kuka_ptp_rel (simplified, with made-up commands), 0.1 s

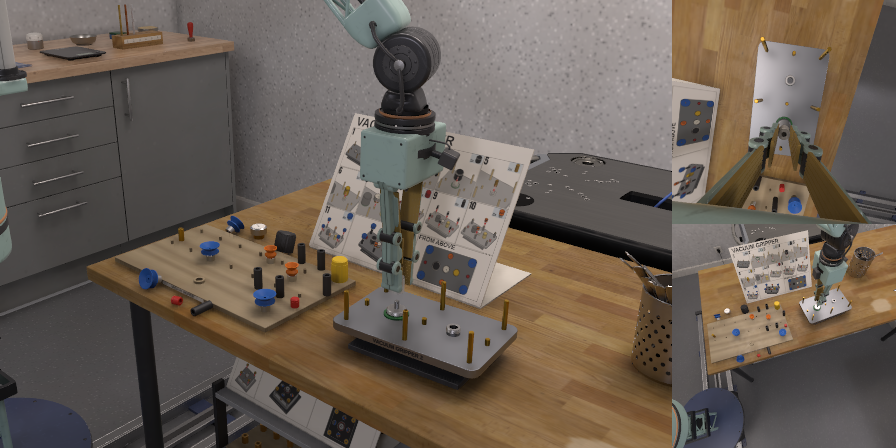R joints -23 62 77 0 41 19, 884 370 126, -1 0 -100, 8 -100 0, 21. Torso joints 252. Base. Camera 1532 -523 650, -61 70 -37, 75 66 0

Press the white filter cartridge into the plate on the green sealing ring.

PTP_REL {A1 -0.01, A2 0.12, A3 0.17, A4 0.00, A5 -0.31, A6 0.01}
GRIP(12.1)
